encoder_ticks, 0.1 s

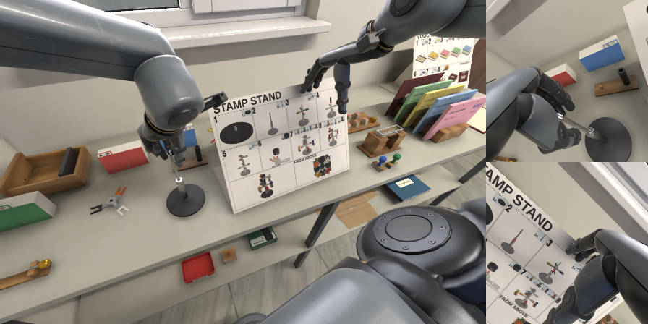R joints 47 147 -58 115 -40 44 162, 421 -436 268, 0 0 -100, 100 0 0, 96, tips 17 -13 122, 29 106 124, 6 107 125, -18 107 121. L joints 137 32 -113 96 -79 66 -80, 497 -66 181, 0 0 -100, -95 -31 0, 27, tips 17 -25 124, 25 -68 125, 6 -68 125, -13 -40 66. Torso joints 504. Base. Camera 120 -40 510, 61 -35 -72, -49 -87 0
2583,3717,1391,3360,1598,2549,3889,96,17,-13,122,29,106,124,6,107,125,-18,107,121,3603,2416,757,3137,1148,2800,1143,27,17,-25,124,25,-68,125,6,-68,125,-13,-40,66,504,0,0,2048

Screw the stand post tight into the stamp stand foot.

2582,3716,1392,3360,1598,2549,3890,96,17,-13,122,29,106,124,6,107,125,-18,107,121,3600,2325,743,3025,1237,2939,1297,27,17,-25,124,25,-68,125,6,-68,125,-13,-40,66,504,0,0,2048
